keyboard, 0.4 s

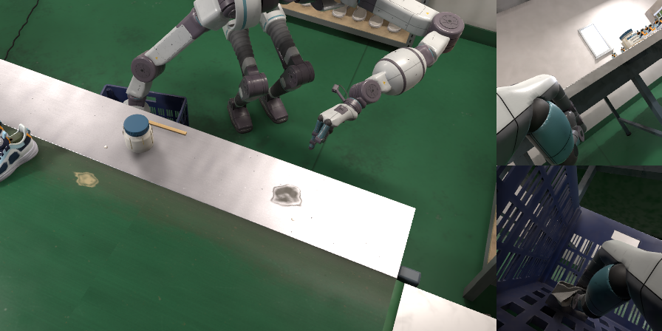R -434 1931 1243, 12 67 -73, -2 -74 -68, 0, tips 22 46 154, 26 66 156, 9 56 79. L 267 1284 1053, -44 75 -49, 49 66 56, 0, tips 30 -54 100, 26 -60 154, 8 -54 93. Camera 1997, 3 80 60, 100 -4 0

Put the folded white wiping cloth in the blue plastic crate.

R> d5 f3 w4
